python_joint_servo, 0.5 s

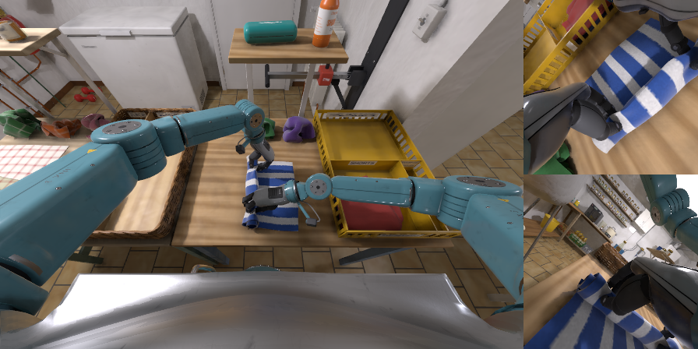R joints 58 37 -94 104 104 -18 -57, 337 26 44, 0 43 -90, 1 90 43, 8, tips 16 38 122, 21 61 125, 4 61 125. L joints 76 5 -90 57 81 -68 -38, 507 25 44, 0 43 -90, 0 90 43, 7, tips 17 -36 124, 21 -58 125, 4 -58 124. Torso joints 338. Base. Head 0 57. Camera 127 0 580, 54 0 -84, 0 -100 0
right.servo_j([1.006, 0.638, -1.647, 1.809, 1.812, -0.307, -0.998])
right.gripper.move(0.008)
right.move_thumb(0.016, 0.038, 0.122)
right.move_index(0.021, 0.061, 0.125)
right.move_middle(0.004, 0.061, 0.125)
left.servo_j([1.321, 0.087, -1.573, 0.997, 1.416, -1.195, -0.665])
left.gripper.move(0.007)
left.move_thumb(0.017, -0.036, 0.124)
left.move_index(0.021, -0.058, 0.125)
left.move_middle(0.004, -0.058, 0.124)
torso.move(0.338)
base.move(0.000, 0.000, 0.000)
head.move(0.001, 1.000)

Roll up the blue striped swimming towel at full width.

right.servo_j([0.845, 0.686, -1.484, 1.768, 1.972, -0.403, -1.271])
right.gripper.move(0.000)
right.move_thumb(0.017, 0.050, 0.119)
right.move_index(0.021, 0.050, 0.121)
right.move_middle(0.004, 0.055, 0.123)
left.servo_j([1.304, -0.035, -1.590, 0.839, 1.398, -1.201, -0.689])
left.gripper.move(0.000)
left.move_thumb(0.017, -0.052, 0.118)
left.move_index(0.021, -0.049, 0.121)
left.move_middle(0.005, -0.054, 0.122)
